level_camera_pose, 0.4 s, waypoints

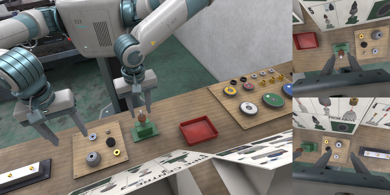R -275 446 272, 0 100 -1, -95 0 -31, 78. L -63 496 395, 0 100 0, -95 1 -31, 50. Base. Camera 644, -6 73 68, 100 8 0
R431612318500600499405500469078 L484624349500600500405501469050 B500500500

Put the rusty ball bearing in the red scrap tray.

L485632349500600500405500469050
